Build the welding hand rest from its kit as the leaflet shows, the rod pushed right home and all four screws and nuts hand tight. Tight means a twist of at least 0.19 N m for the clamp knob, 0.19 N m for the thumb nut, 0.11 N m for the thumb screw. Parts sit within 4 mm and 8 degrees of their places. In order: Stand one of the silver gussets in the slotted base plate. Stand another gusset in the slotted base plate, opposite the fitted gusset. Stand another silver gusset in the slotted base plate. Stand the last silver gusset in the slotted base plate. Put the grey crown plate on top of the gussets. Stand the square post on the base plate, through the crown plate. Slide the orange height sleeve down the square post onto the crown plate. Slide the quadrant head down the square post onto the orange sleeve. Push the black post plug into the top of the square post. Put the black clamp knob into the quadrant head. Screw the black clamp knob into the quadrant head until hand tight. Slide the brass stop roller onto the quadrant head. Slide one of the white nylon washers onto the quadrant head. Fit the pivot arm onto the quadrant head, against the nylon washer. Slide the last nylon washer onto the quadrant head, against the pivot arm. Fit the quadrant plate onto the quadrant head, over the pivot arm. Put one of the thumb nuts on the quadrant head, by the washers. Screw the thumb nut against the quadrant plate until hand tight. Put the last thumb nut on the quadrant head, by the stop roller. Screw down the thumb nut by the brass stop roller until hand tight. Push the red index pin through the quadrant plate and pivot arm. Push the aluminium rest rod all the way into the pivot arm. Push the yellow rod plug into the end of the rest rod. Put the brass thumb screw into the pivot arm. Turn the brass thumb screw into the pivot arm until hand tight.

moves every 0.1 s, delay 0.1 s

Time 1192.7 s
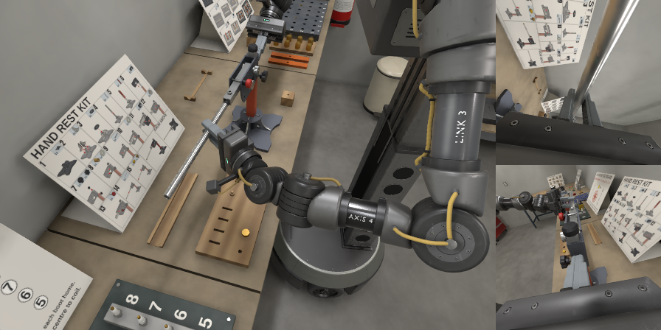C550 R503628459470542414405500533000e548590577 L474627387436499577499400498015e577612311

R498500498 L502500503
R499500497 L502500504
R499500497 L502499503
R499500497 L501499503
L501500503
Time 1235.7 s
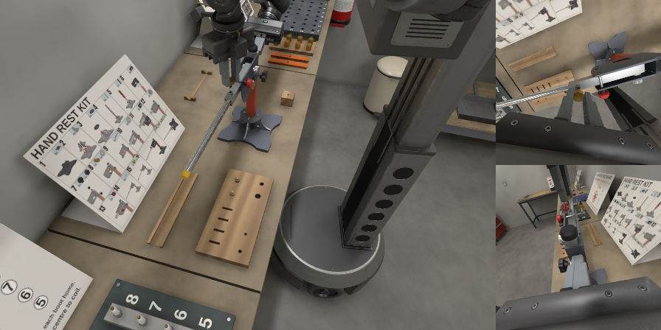C550 R502628457470542414405500533000e545591575 L488616412501600502575498566018e484523355

L499506500
L499506500
L500504500
hold
hold
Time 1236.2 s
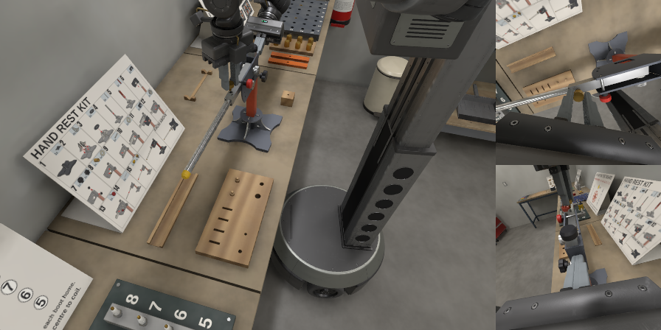C550 R502628457470542414405500533000e545591575 L488618413501600502575498566018e483525355

hold
hold
hold
L501500499
hold
hold
L500500499
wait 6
L500501500
L500502500
L500503500
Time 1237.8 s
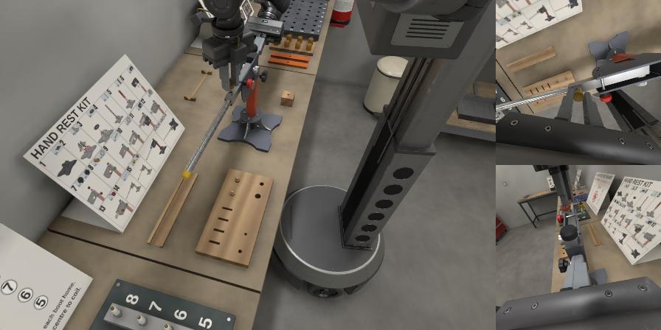C550 R502628457470542414405500533000e545591575 L488618412501600502575498566018e483526355

L500502499
L500502499
hold
L501502500
hold
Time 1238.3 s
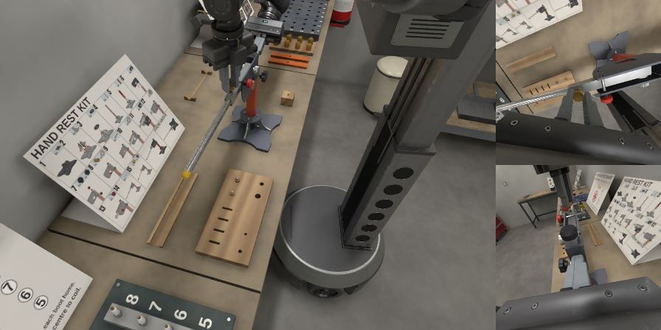C550 R502628457470542414405500533000e545591575 L488619412501600502575498566018e483526355

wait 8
L500500500
hold
L500501500
hold
hold
hold
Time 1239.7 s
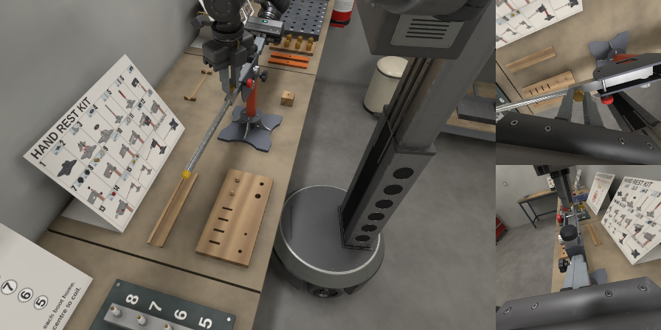C550 R502628457470542414405500533000e545591575 L488620412501600502575498566018e483527355

hold
hold
hold
L500500500
L500501500
hold
hold
L500501501
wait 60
L500501500500521500500
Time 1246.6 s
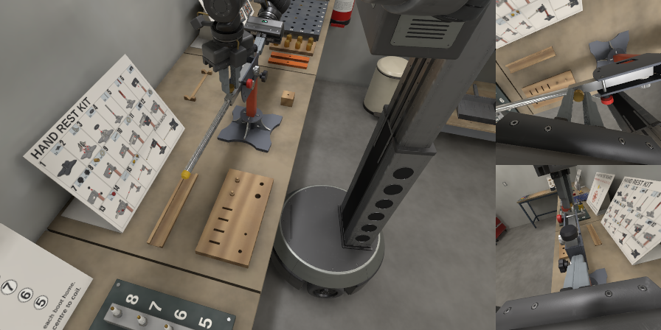C550 R502628457470542414405500533000e545591575 L488620412501600502575498566018e483527355

L500501500500543501500e500495502
L500501500501556501500
L500501500501554501500
L500501500500536501500
hold
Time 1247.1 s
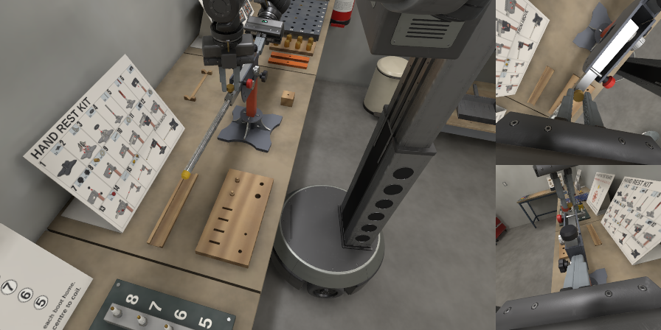C550 R502628457470542414405500533000e545591575 L488620412501600502600499502018e483526356

L500501500500504500500
hold
hold
hold
L500501500501521500500e500496501
L500501500501542501500
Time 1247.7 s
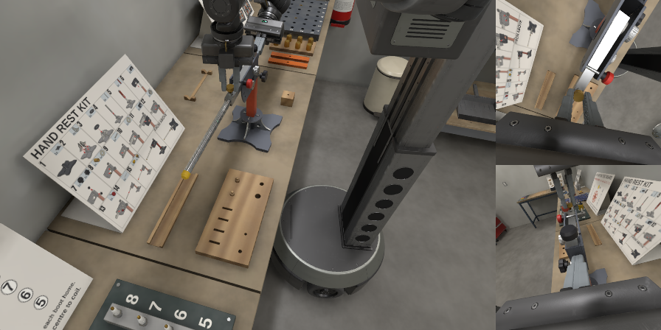C550 R502628457470542414405500533000e545591575 L488620412501600502600499494018e483526356

L500501500501555501500
L501501500500553501500
L500501500500536501500
hold
L500501500500503500500
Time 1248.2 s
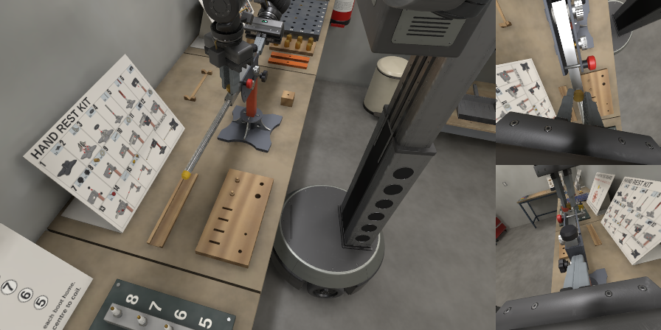C550 R502628457470542414405500533000e545590575 L488620412501600502570501429018e483524357

hold
hold
L500501500500521500500
L500501499501542501500
L500501499501556501500
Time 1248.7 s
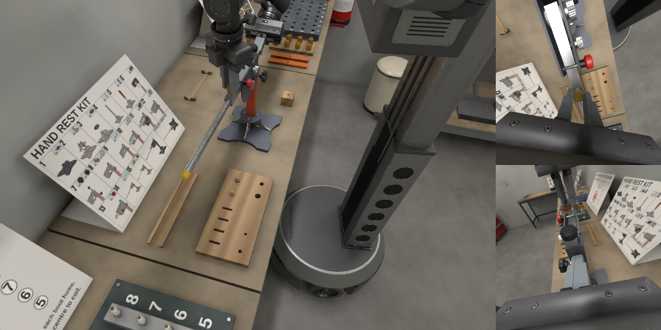C550 R502628457470542414405500533000e545590575 L488620412501600502562501422018e483524357

L500501499501553501500e501495502
L500501499500536501500
hold
L500501499500504500500
hold
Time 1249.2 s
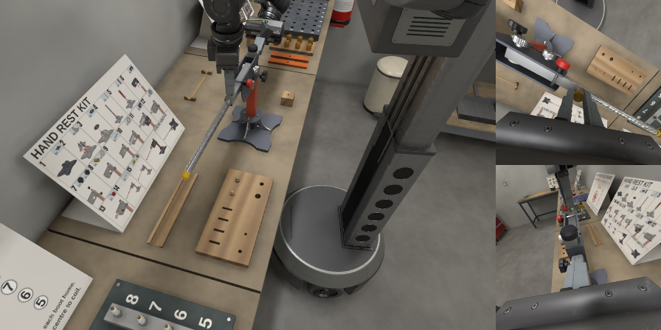C550 R502628457470542414405500533000e545590575 L488620412501600503499503400018e483522357

hold
hold
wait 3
L500501499500520501500
L500501499500542501500
L500501499500555501500
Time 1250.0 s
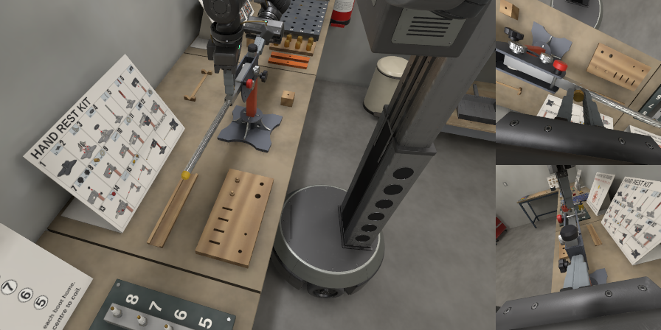C550 R502628457470542414405500533000e545590575 L488621412501600503482503402018e483522357

L500501499500553501500e500495504
L500501499500535501500
L500501499500516500500
hold
hold
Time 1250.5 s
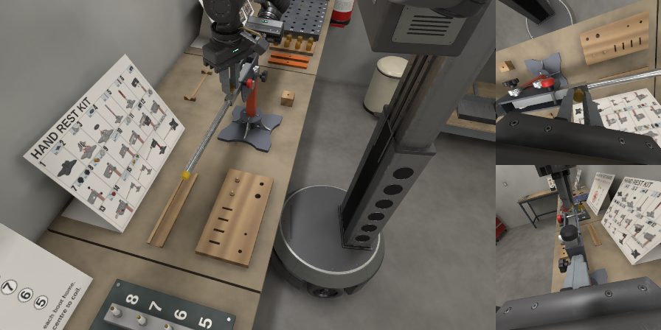C550 R502628457470542414405500533000e546590575 L488621412501600503429503429018e483520358

hold
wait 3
L500501499500521501500
L500501499500542501500
L500500499500556501500
L500501499500553501500e501495504
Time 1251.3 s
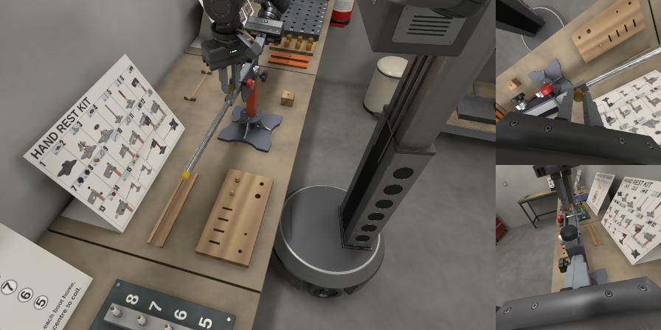C550 R502628457470542414405500533000e546590575 L488621412501600502409502458018e483520358

L500501499500535501500
L500501499500515500500
L500500499500503500500
hold
L500501499500500500500
hold
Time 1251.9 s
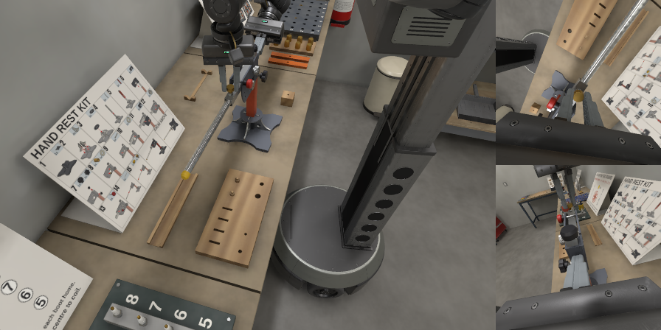C550 R502628457470542414405500533000e545590575 L488621412501600502400501498018e483518359

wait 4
L500501499500519500500
L500501499500539501500
L500501500500551501500
L500501500500549501500e501495504
L500500500500533500500
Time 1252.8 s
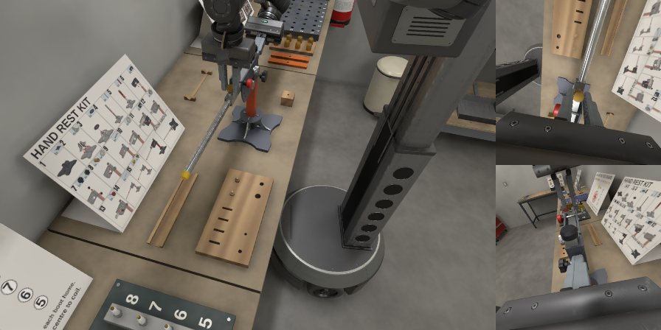C550 R502628457470542414405500533000e545590575 L488621412501600502407500538018e483518359

hold
L500500500500503500500
hold
hold
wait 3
L500501499501514500500
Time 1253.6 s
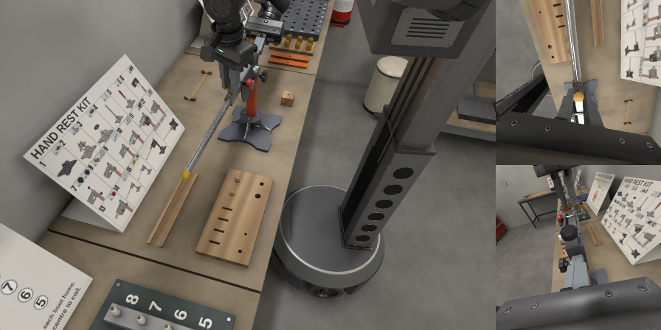C550 R502628457470542414405500533000e545591575 L488621412501600502422500563018e484517360

L500501499501529500500
L500501499501538501500
L500501500500536501500e500496505
L500501500500524501500
L500501500500511500500
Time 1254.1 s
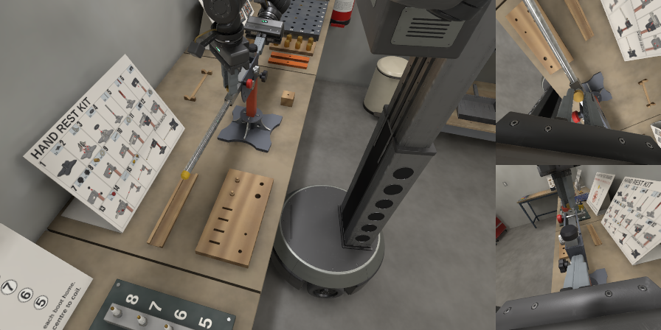C550 R502628457470542414405500533000e545591575 L488621412501600502455498589018e484516360

hold
hold
hold
hold
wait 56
L500501500500499500514
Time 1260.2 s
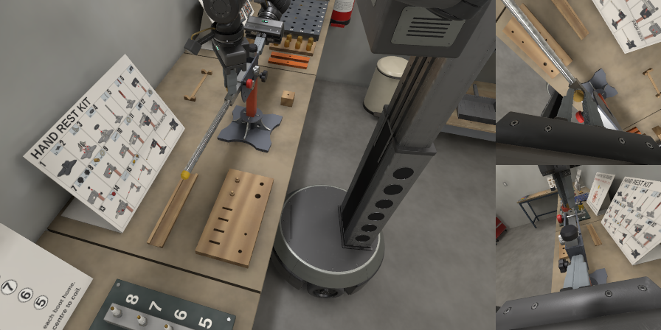C550 R502628457470542414405500533000e545591575 L488621412501600502465498594018e484516361

hold
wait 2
L500500499
hold
hold
L500500500500497500500
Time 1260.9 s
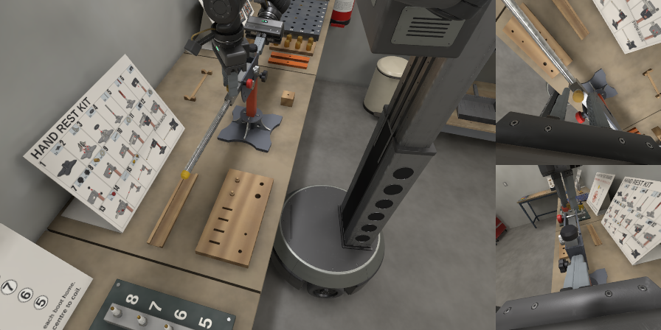C550 R502628457470542414405500533000e545591575 L488621412501600502464498593032e484516361

L500500500500480499500
L500500500499461499500
L500500499499449499500
L500500499499447499500e499502498
L500500499500447499500
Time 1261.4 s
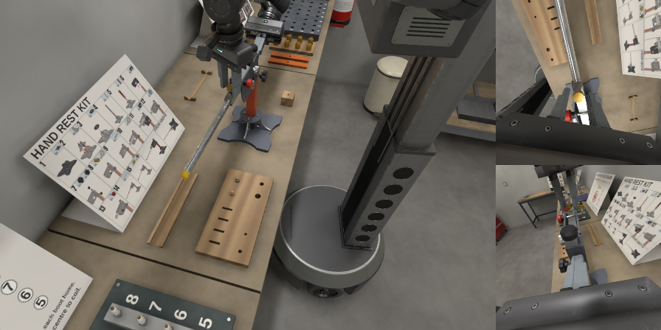C550 R502628457470542414405500532000e545591575 L488621412501600502423500563032e484517360

L500500500500447499500
L500500500500446499500
L500500499499446499500e500503498
L500500499499446499500
L500500500499447499500
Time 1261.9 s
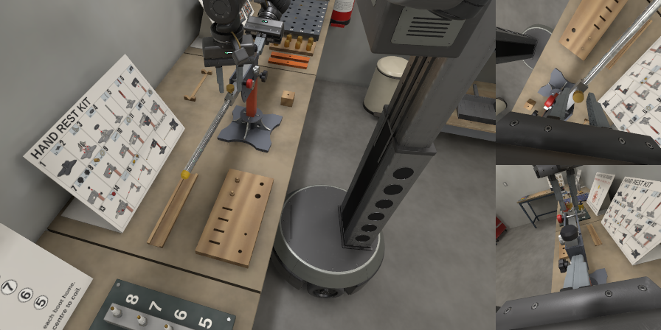C550 R502628457470542414405500533000e545590575 L488621412501600502402501479032e483520359

L500499500500446499500e499503498
L499500500500446499500
L500500500500446499500
L501501500499446499500
L500500499499446499500e500503499
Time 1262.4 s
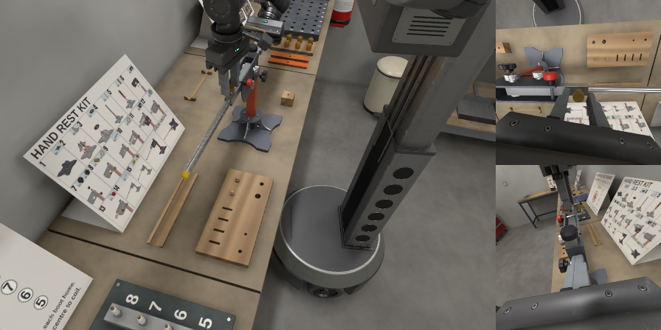C550 R502628457470542414405500533000e546590575 L488621412501600502456503410032e483522358

L500500499500447499500
L500500499500447499500
L500500500500447499500e499503499
L500500500499446498500
L500500500499446498500
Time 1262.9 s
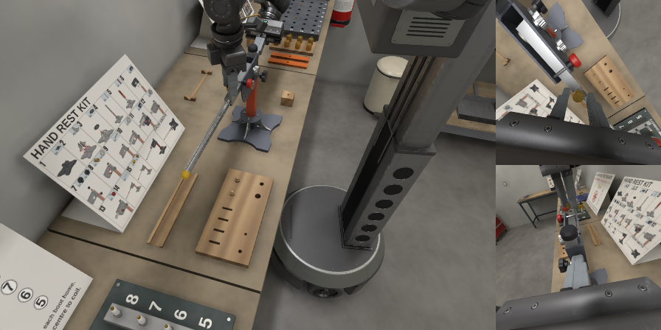C550 R502628457470542414405500533000e545590575 L488621412501600503543502410032e483524357

L501500500499446499500
L500500500500446499500e500503499
L500500500500446499500
L500500499500447499500
L501500499499447499500
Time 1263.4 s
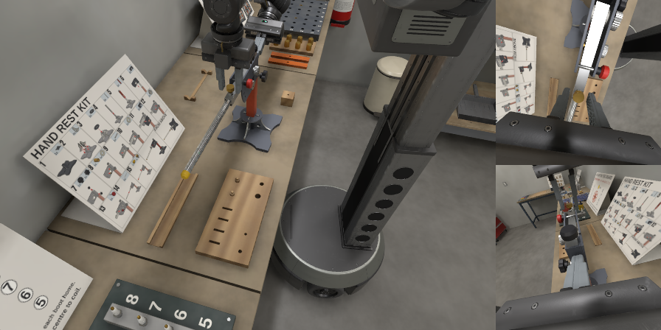C550 R502628457470542414405500533000e546590575 L488621413501600503598500479032e482525356

L501500499499446498500e500503499
L500500500500446498500
L500500500500449499500
L500500500500466499500
hold
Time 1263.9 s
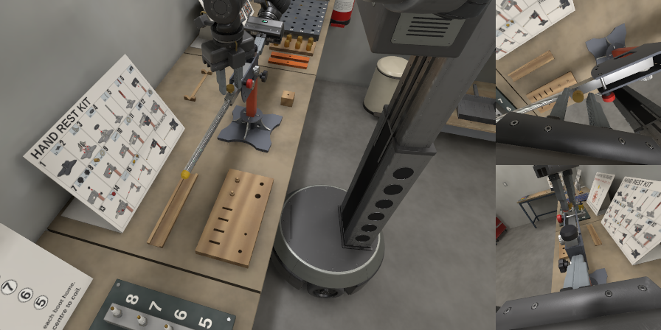C550 R502628457470542414405500533000e545590575 L488621413501600502579498561032e482528355

L500500499500497500500
hold
hold
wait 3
L500500500500500500494
hold
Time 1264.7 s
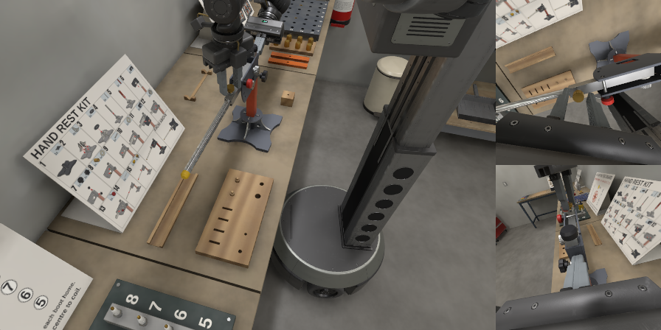C550 R502628457470542414405500533000e545590575 L488621412501600502575498566032e482528355

L500500500500500500494
L500500500500500500494
hold
L501500500500500500494
hold
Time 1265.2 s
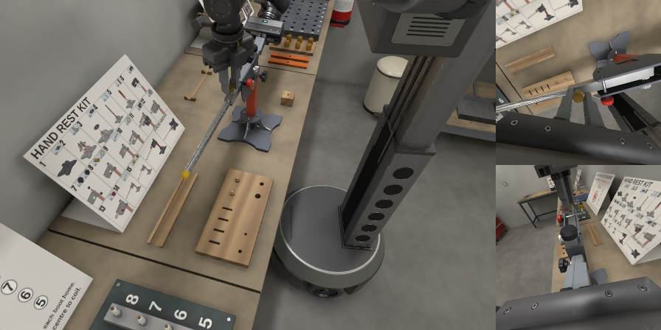C550 R502628457470542414405500533000e545590575 L488621413501600502575498566018e482528355

hold
L500500500500500500494
L500500500500500500494
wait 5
L500500500500522500500
L500500500500543501500e500494502
L500500500501555501500
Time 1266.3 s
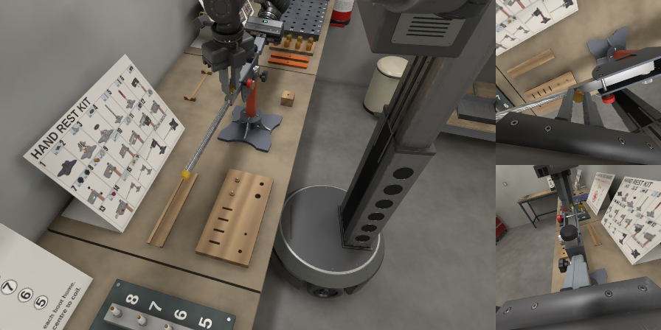C550 R502628457470542414405500533000e545590575 L488621413501600502585498552018e482528355

L500500500501553501500
L500500500500535501500
L500500500500516500500
hold
hold
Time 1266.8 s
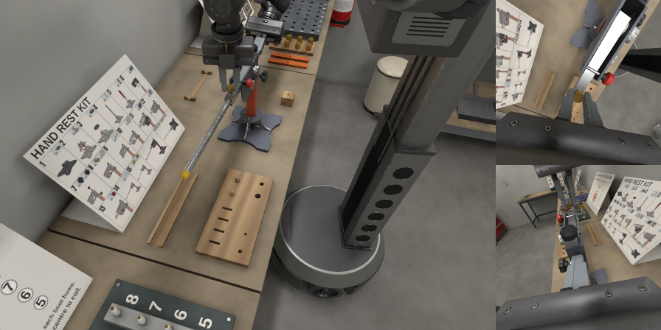C550 R502628457470542414405500533000e545590575 L488621413501600502600499495018e482527356

L501500500500500500500
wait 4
L500500500
L500500500500508500500
L500500499500528501500e500496501
L500500499501546501500
L500500500500555501500
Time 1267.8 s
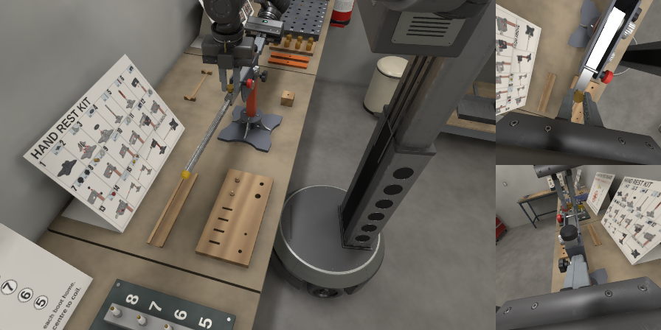C550 R502628457470542414405500533000e545590575 L488621413501600502598500481018e482526356

L500500500500549501500e501495503
L500500500500530501500
hold
hold
hold
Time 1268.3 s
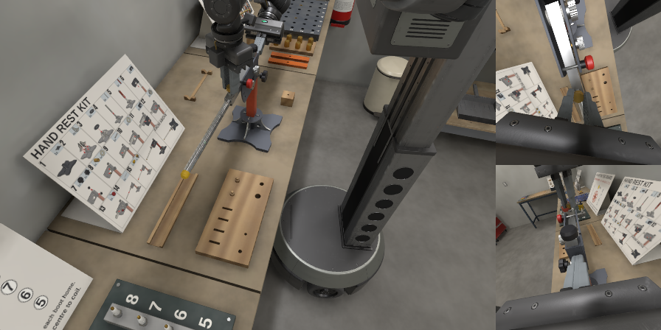C550 R502628457470542414405500533000e545591575 L488621412501600502568501427018e483524357

hold
L500500500500521500500
L501500500501543501500
L501500500501556501500e500495502
L500501500500553501500
L500500500500536501500
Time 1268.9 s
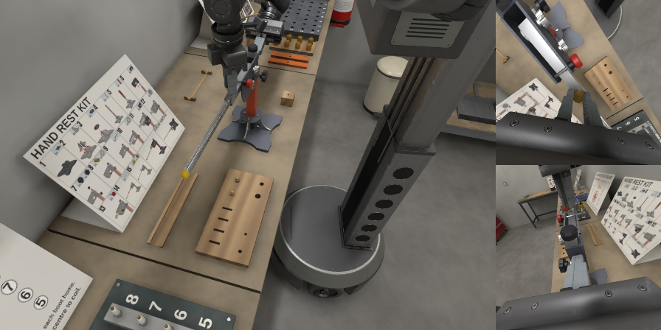C550 R502628457470542414405500533000e545591575 L488621412501600503530502404018e483524357

hold
hold
hold
hold
L500500500500521500500
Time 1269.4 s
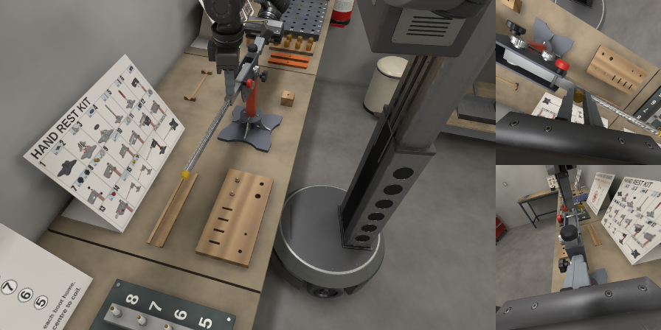C550 R502628457470542414405500533000e546590575 L488621412501600502498502400018e483523358

L500500500500543500500e501496502
L500501500501556501500
L500501500501553501500
L500500500501535501500e500496502
L500500500500516500500
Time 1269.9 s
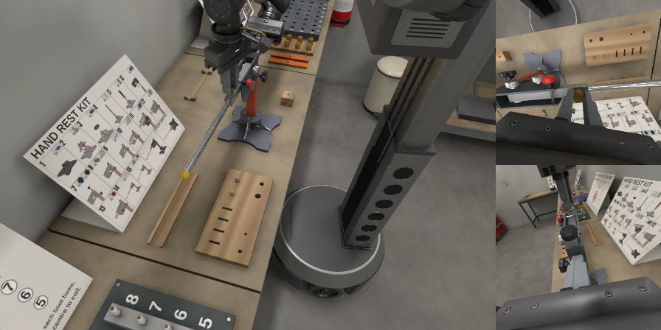C550 R502628457470542414405500533000e545591575 L488621412501600502434502425018e483522358

hold
hold
hold
L500500500500521500500
L500500500501542501500
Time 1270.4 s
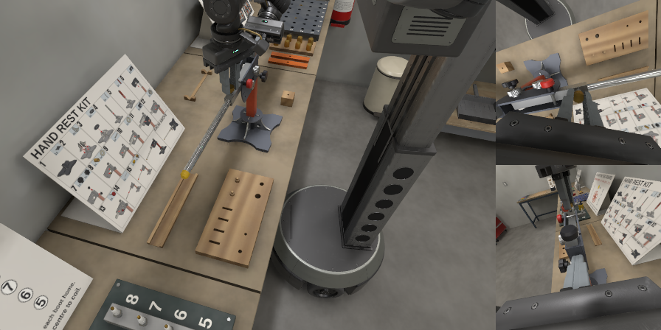C550 R502628457470542414405500533000e546590575 L488621412501600502428502431018e483521359

L500501500501556501500
L500501500501553501500e501495502
L500501500500535501500
L500501500500516500500
hold
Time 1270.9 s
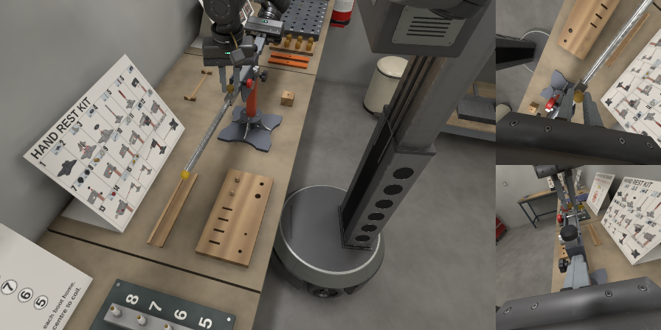C550 R502628457470542414405500533000e545590575 L487621412501600502400501497018e483519359

hold
hold
L500501500500518500500
L500501500501538501500
L500500500501550501500
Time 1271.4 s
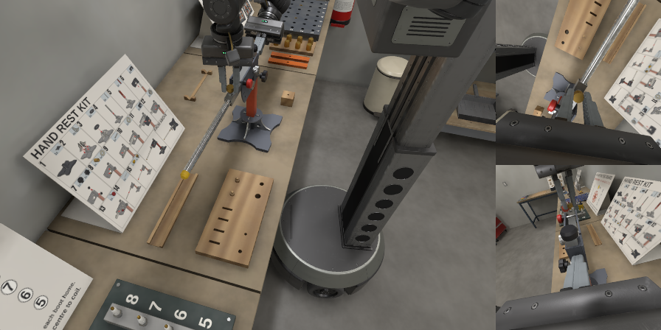C550 R502628457470542414405500533000e545590575 L487621412501600502401501513018e483519359

L500500500500549501500e501495503
L500500500500533500500
hold
hold
L500500499500500500500
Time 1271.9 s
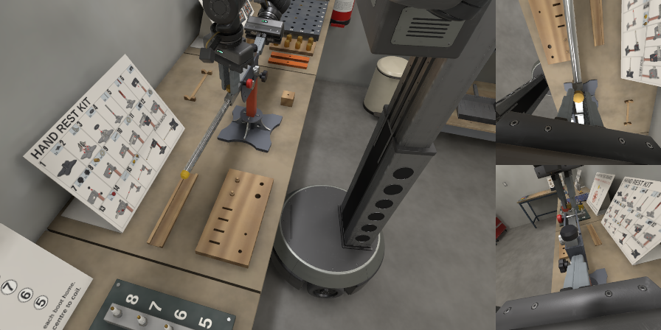C550 R502628457470542414405500533000e545591575 L487621412501600502422499563018e484517360

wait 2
L500501500500514500500
L500501500500529501500
L500501500500538501500
L501501500500537501500e500495503
L501500500500524500500
